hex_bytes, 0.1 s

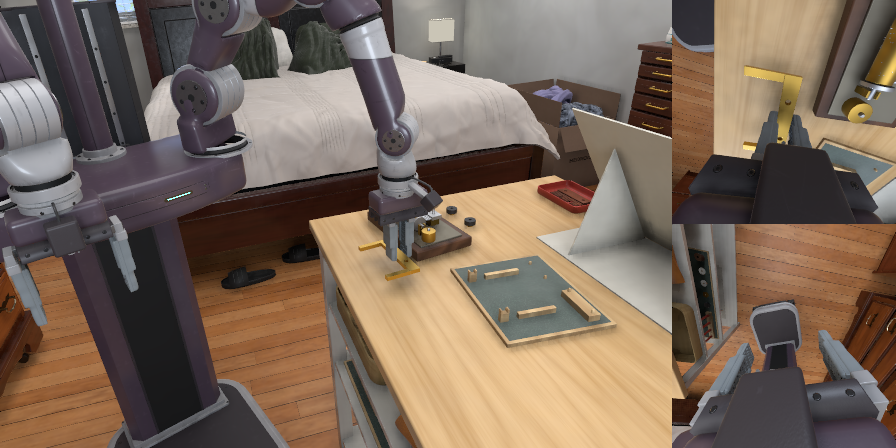R -333 320 486, 0 100 0, -81 0 -58, 94. L 84 457 776, -1 100 0, 93 1 36, 19. Base. Camera 505, -3 45 89, 100 7 0

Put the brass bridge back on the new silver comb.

80080080080080080000088C88F7637FD7FD7EBE84800800800
